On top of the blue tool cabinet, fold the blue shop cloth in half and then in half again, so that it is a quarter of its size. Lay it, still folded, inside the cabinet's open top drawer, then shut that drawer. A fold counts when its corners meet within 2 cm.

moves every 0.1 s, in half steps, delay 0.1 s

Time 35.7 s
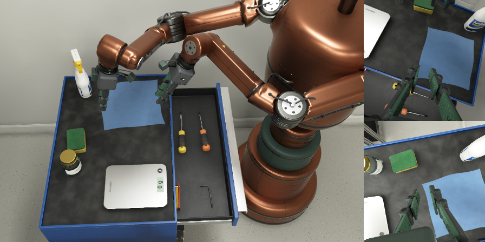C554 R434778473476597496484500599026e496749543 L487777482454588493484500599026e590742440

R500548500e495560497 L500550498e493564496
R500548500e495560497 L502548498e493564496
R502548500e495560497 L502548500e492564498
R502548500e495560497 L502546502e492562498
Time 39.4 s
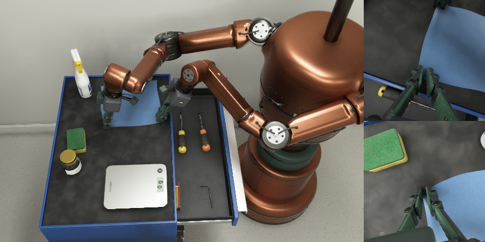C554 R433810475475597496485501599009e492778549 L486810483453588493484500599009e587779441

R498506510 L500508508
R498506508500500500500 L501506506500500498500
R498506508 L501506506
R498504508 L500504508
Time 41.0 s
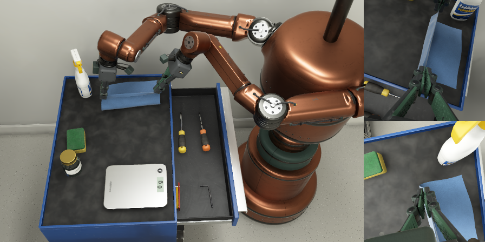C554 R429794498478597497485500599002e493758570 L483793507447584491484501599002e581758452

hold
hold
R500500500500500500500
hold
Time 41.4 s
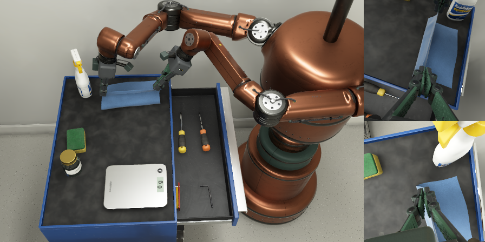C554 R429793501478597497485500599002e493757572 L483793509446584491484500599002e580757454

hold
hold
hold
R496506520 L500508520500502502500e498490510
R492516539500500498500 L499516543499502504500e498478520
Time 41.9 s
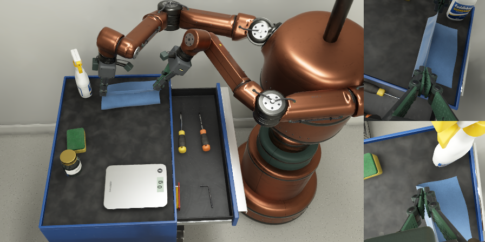C554 R429794501478597496485500599002e493757573 L483793509446584491484500599002e580757453

R490526559 L499526563501502506500e495466532
R488532567500498498500 L497532571500500508500e498476540
R490534559 L498534561501500506500e497490542
R492534547 L500536551e498494540
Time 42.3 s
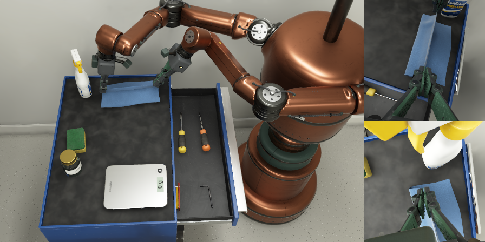C554 R427797509479598497485500599002e495756579 L482797518444582491485500599002e580753458

R494536538500500500500 L498536538e499490535
R495536532 L499538535e499494535
R496534528 L500536529
R497532524500500500524 L501534527500500500524
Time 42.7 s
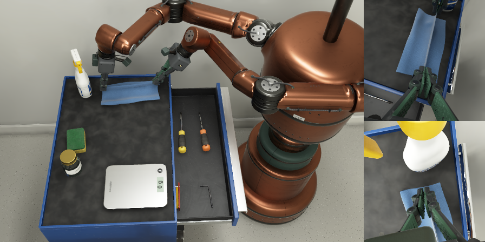C554 R426804516480598497484500599002e497756585 L481804525442581491485500599002e579752465

R497522514 L501524516
Le500500508
R502502502
hold
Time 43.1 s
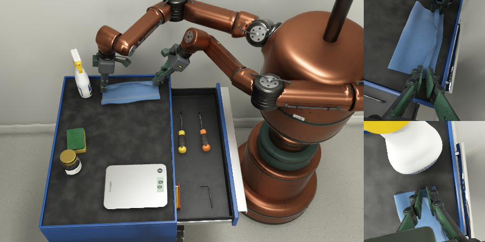C554 R425808520480598497484500599018e498757587 L481808529442581491485500599015e579753469

hold
R502494500 L502494500
R500474500 L502474500
R501452496500500502494 L502452498500500500494
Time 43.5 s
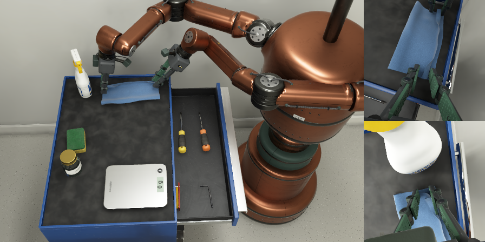C554 R425808520480598497484500599026e499756587 L481808529442581491485500599026e579752469

R503452486 L502452488
R507468475500500500488 L505468477500502500489
R507492457 L507494457
R507512446502500500500 L508512444502500500500
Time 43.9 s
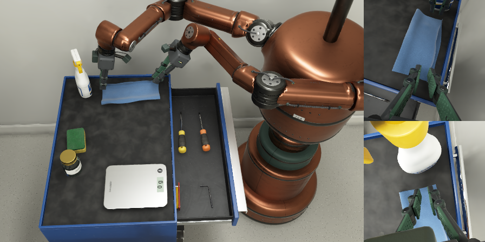C554 R426801518479598496484500599016e498755586 L481801528442581491485500599016e579749467

R508526451510500502500 L508524451510500502500
R507532467518500504500 L507532467518500502500e506528432
R504532482516500503500 L503534484516500501500
R501532494 L502532492
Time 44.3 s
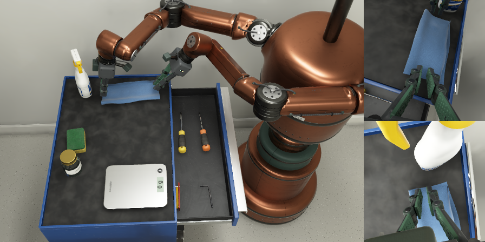C554 R427805510479598501484496599014e495759579 L482804520441581495486495599014e580752455

R502522498 L502524500
R502514502500500500510 L502512500502500500510
R501504504 L499504504
R500500510500500500520 L498500508500500500520
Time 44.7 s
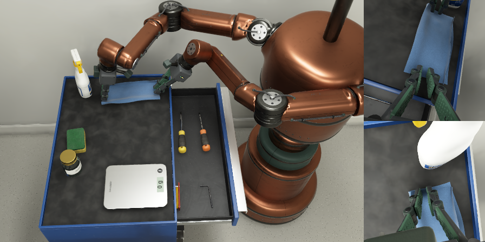C554 R427809510478597505484492598014e495761577 L482809519441581498485491599015e580755452

R499498514 L499498514
R499498516500500500518 L499500516498500500516
R499500516 L499500516
R499500516498500500518 L498502518496500499517
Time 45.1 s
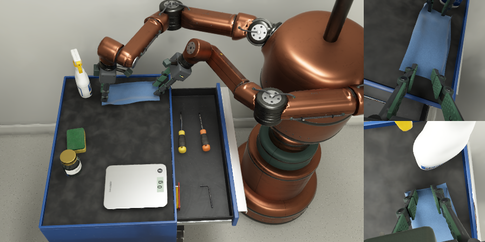C554 R426809512478597504484492598038e495761578 L482809521441581498485492599039e580755454

R499502516494500499500 L498502518494500499500
R499504516492500498517 L498504518492500500518
R498504518492500498500 L499504516492500500500
R499506516494500499500 L499504516
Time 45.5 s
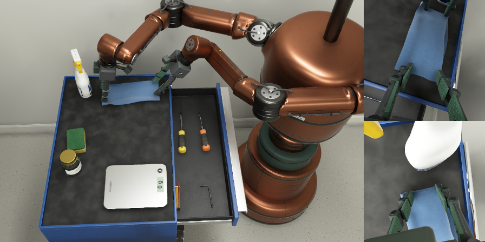C554 R426809514479598502484495599061e496760582 L481809524442581496485495599061e580755459

R498506512492500498500 L500506512494500499500
R499504506492500498500 L500502508492500498500
R499488504 L501488504
R500470502500498500496 L502470502498500500497
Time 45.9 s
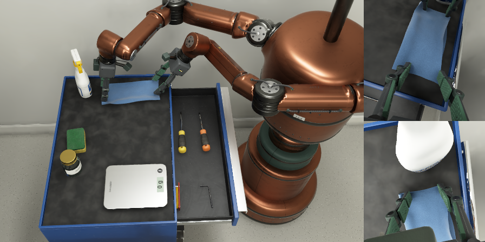C554 R426810516480598497484500599067e498759585 L481810526442581492485499599068e579754464

R502452498502484500500 L500452498
R509442498504468499492 L504440493502500498494e500464492
R530444502509446498500 L515430479
R556452508511428496493 L525428456501498496495
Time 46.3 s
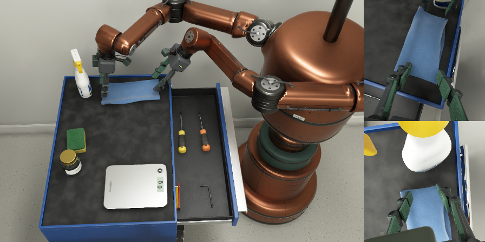C554 R426804517480598496476500597060e498756585 L481803526442581491485500599061e579751465

R586468508511418494500 L540440427
R606482510511414494492 L552458409501496496495
R618492512511414494500e545422560 L558474398501498496500e519488379
R620498513514414493493e550406553 L561480394501498494495
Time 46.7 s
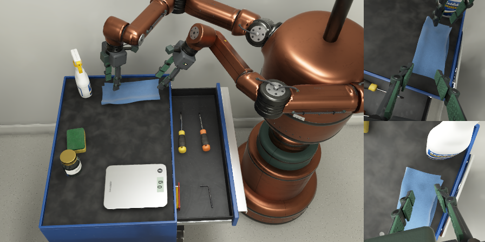C554 R438797518484599494436495577049e502748592 L487793516443582491484500599053e580745452

R622498513514414493500e553392540 L561482392
R622498513512414492493 L561482392501498494495
R622498513512414492500 L561484392499496494500
R618502512512416492495 L563484393499496494495
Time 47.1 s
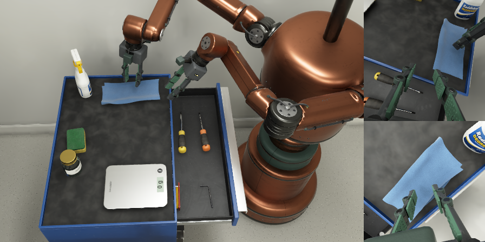C554 R458797521490599496407492535039e511729601 L497789498445583492484499599044e586744431

R600514511510428492500 L565488393499498494500
R578528510508444493500 L567490395501498494495
R547538508505466495500 L570496398e563502405
R526538503 L574500401499498494495
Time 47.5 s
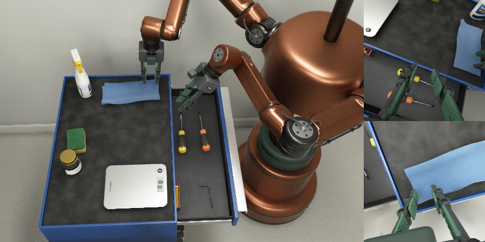C554 R476799523494600499401494491034e521711601 L509787480447584491482499598036e595745414

R510526500 L577506404499498494500
R504514501 L581510407499498494495
R502504500 L584516409501496494500
L586520410501496494495
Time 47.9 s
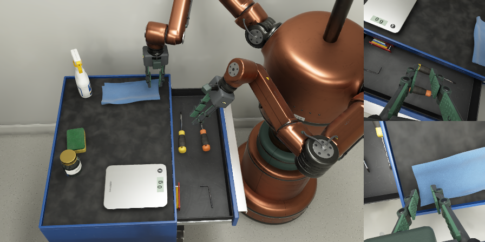C554 R479804523495600499401495484034e520712601 L522787464449586491482499598027e607746398

L586522412
L586522412499498494495
L585522414499498494500e601510437
L585520414499498494495e606506442
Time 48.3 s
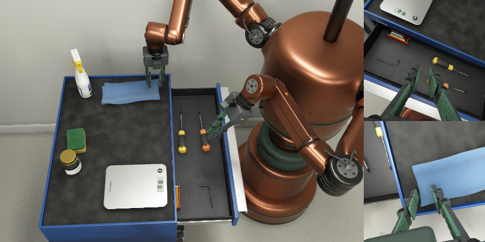C554 R479804523496600499401496484034e520712601 L536790449451587491480499598019e623750386

L585520414501498494500e613508446
L585520414501498494495e618510451
L586522412501498494500e623508458
L587522414501498494497
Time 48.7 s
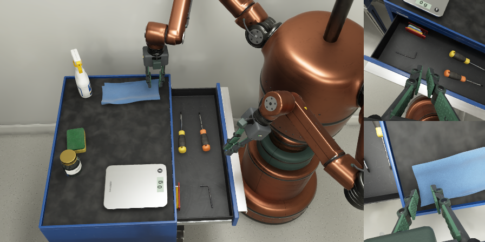C554 R479804523496600499401496484034e520712601 L551794434453588491479499598010e643752376

L585520414
L583518417499498496494
L572516427499498496500
L559514441499498496500e587522496
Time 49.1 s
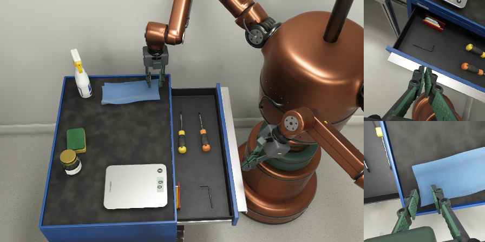C554 R479804523496600499401496484034e520712601 L566797419455589491478499598001e666753371

L549512451501498496500e556582504
L542510458e532622511
L534510464e519624514
L524506474e507584514
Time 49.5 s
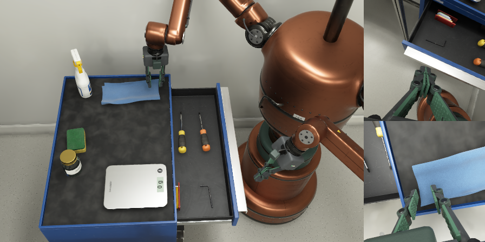C554 R479804523496600499401496484034e520712601 L576799410457590491478499598000e678763372

L513502488498498498500
L503500496
hold
hold
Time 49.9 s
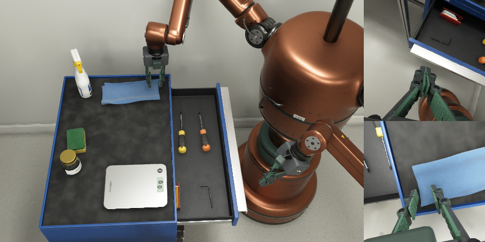C554 R479804523496600499401495484034e520712601 L579800407458590491477499597000e680773373

hold
R484492501498520502500
R463484500495542505500
R443478498494564509500
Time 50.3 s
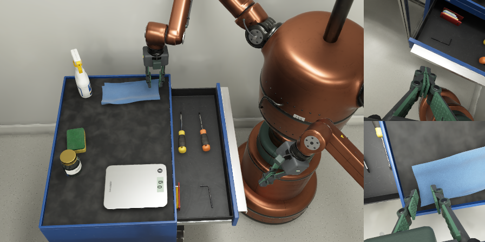C554 R478804523495600499401495486034e520712601 L579800407458590490477500597000e679773373

R434476501494576509500
R430478502494582511500
R428482503492582511500
R427488505494582511500
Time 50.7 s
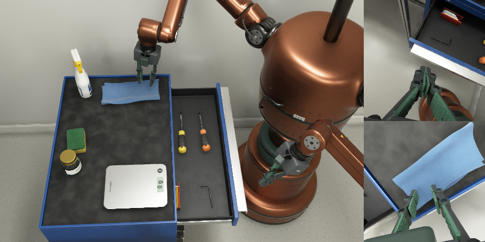C554 R468800523490599499404491528034e518715601 L579800407458590490477500597000e679773373

R425492509494582511500
R424496511494584511500
R424496511493584513500
R426498511493584513500
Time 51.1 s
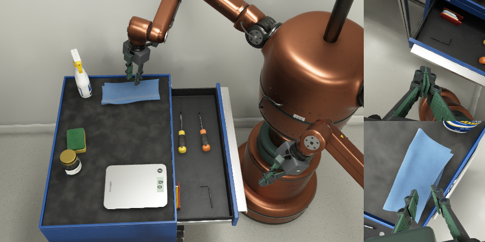C554 R455799524484599501430488570034e511731601 L578800407458590490477500597000e679773373

R427500509493582513500
R427504507494574511500
R429508506496562509500
R436514505499540506500
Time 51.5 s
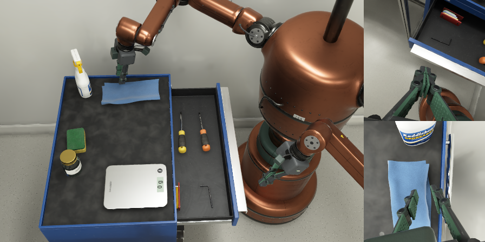C554 R442799526479598505472489595034e504745597 L579800407458590490477500597000e679773373

R440516502
R449518500
R457516499500500502500
R474512499
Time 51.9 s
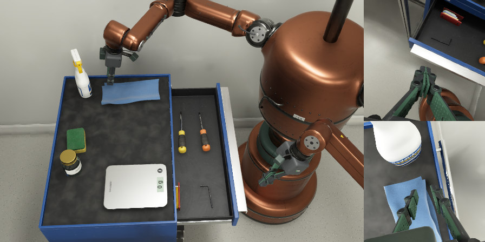C554 R431801526479597508490489599034e500753590 L579800407458590490477500597000e679773373

hold
R496500499
hold
hold
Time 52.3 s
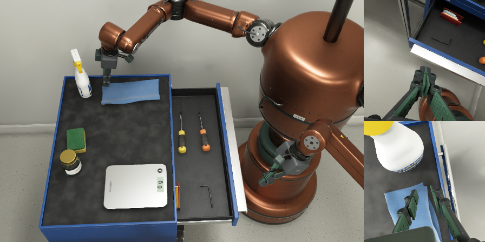C554 R428803526478597508489489599034e499755588 L579800407458590490477500597000e679773373

R500508500
R502516500
R502524500
R502524500
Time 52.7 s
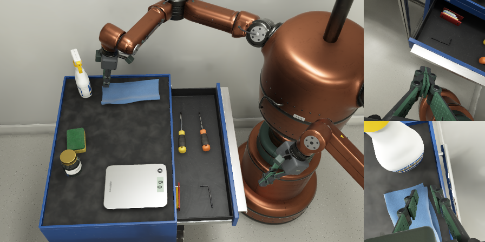C554 R428804526478597508489489599034e499755588 L579800407458590490477500597000e679773373

R500520502
R500516500
R500510500
R500506500500500502495
